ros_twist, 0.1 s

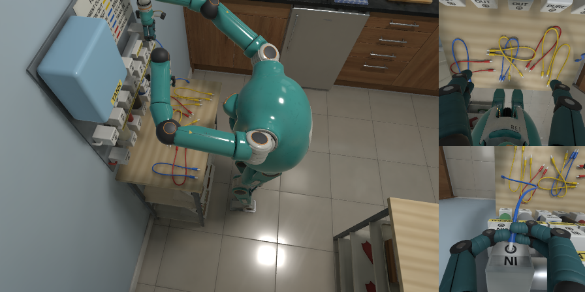R 567 -269 1217, 0 1 -100, -11 99 1, 2, tips 0 -11 129, 12 5 128, -12 11 133. L 439 -13 1115, 0 0 -100, 0 -100 0, 126, tips 0 75 145, 12 -74 147, -12 -74 147. Base. Camera 94 749 2109, 7 -48 -88, -99 -15 0

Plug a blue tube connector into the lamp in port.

right_twist: {linear: {x: 0.002, y: 0.003, z: 0.014}, angular: {x: 0.00, y: 0.00, z: 0.00}}
right_gripper: {position: 0.000}
right_thumb: {thumb_x: 0.000, thumb_y: 0.000, thumb_z: 0.000}
right_index: {index_x: 0.000, index_y: 0.000, index_z: 0.000}
right_middle: {middle_x: 0.000, middle_y: 0.000, middle_z: 0.000}
left_twist: {linear: {x: 0.000, y: 0.000, z: 0.000}, angular: {x: 0.00, y: 0.00, z: 0.00}}
left_gripper: {position: 0.126}
left_thumb: {thumb_x: 0.000, thumb_y: 0.000, thumb_z: 0.000}
left_index: {index_x: 0.000, index_y: 0.000, index_z: 0.000}
left_middle: {middle_x: 0.000, middle_y: 0.000, middle_z: 0.000}
cmd_vel: {linear: {x: 0.000, y: 0.000}, angular: {z: 0.00}}
